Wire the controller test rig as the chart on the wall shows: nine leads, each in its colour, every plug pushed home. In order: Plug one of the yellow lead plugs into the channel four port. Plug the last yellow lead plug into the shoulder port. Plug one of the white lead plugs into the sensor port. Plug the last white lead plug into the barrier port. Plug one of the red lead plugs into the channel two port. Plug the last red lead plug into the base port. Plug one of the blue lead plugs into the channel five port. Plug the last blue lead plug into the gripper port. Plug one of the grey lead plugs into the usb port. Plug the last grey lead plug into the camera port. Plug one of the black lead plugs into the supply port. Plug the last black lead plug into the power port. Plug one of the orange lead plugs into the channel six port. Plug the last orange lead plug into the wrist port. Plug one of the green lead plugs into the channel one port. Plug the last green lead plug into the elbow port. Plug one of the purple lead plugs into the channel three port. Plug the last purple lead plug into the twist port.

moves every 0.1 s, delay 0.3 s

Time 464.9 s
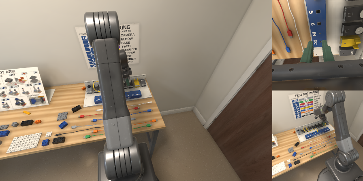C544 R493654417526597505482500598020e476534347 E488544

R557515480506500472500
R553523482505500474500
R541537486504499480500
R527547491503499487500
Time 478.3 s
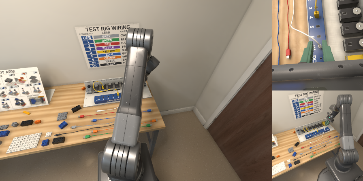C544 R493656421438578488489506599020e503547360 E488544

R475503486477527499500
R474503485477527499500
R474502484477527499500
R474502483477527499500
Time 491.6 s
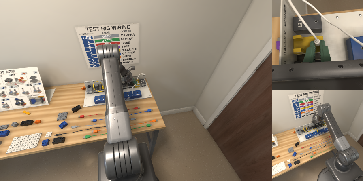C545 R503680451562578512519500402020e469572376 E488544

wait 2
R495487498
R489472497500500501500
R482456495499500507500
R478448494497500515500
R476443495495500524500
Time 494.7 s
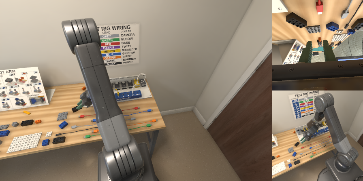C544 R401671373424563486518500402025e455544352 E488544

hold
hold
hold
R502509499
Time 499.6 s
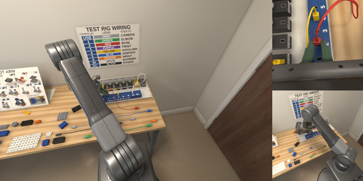C544 R444673412562577513519500402016e434558351 E488544

R501506499
R501506500
R501505500
R501506499
R501506499
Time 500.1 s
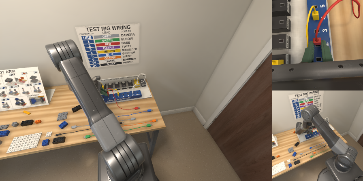C544 R444675412562577512519500402016e433559352 E488544

hold
R501502499
hold
hold
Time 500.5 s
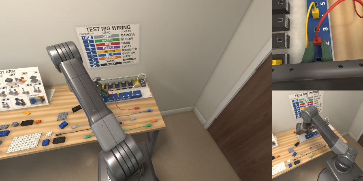C544 R444677413562577513519500402016e433561353 E488544

hold
R502504499499500501500
R502508499
R503511499500500502500
R504512499500500503500
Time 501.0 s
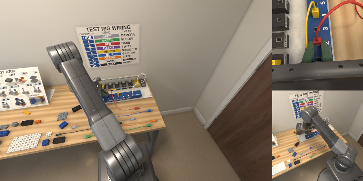C544 R444678413562577512519500402016e433561353 E488544

R504510499
R504508499
R503503499499500500500
R501499499
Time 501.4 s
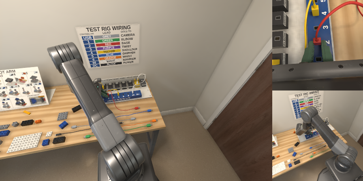C544 R444679413561578513520501402017e432562354 E488544

R501498499
R501498499500500500500
hold
hold
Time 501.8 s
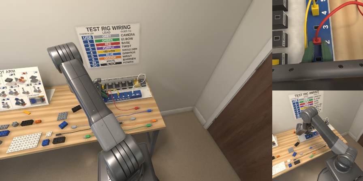C544 R444679412561578512520500402016e432562353 E488544

R501498499500500500515
R501498499500500500509
hold
hold
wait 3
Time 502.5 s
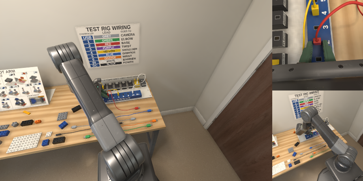C544 R444679412561578512520500402031e432562353 E488544

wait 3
R500485499
R499468499
R500451499
R503444499499499499500
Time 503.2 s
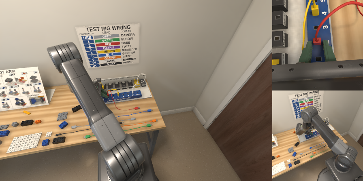C544 R444679412562578512520500402025e432562353 E488544

R511448496493491497500
R518460493486482495500
R523477492481476494500
R525492491478473493500
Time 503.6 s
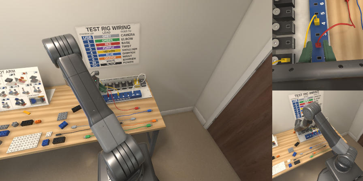C544 R444661412562578512520499402025e437551347 E488544

R526500490477472492500
R526502489476472492500
R525503490476472492500
R526504491476472492500
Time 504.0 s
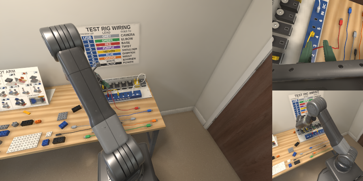C544 R452650409564576513550473418025e444542342 E488544

R526504491476473492500
R525504491476473492500
R524504491476474492500
R525504491475474492500
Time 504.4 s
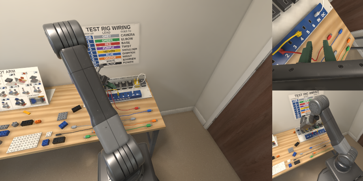C544 R464652405567573514572440466025e448539342 E488544

R525503490475474492500
R526502488475474492500
R525501488475474492500
R526501489474475491500
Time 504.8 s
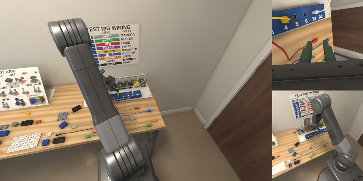C544 R473654402570570515569429512025e451539343 E488544

R526502489474475491500
R527503489474475491500
R526503490474476491500
R525505491473476491500
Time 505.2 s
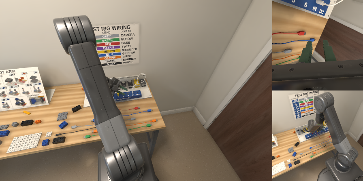C544 R484655397572567516546436561025e455537343 E488544

R523510492473476491500
R522518492474477492500
R519532493477481493500
R515544494483486494500
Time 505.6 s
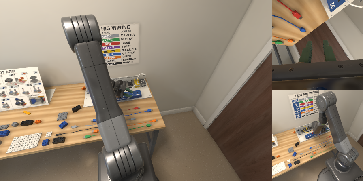C544 R495656393575564517510464593025e460537345 E488544

R509542496491492497500
R503531498
R500516498
R500505499
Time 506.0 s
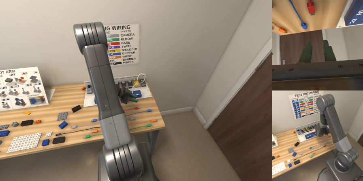C544 R504672390577561517479499598025e461550360 E488544

hold
hold
hold
hold
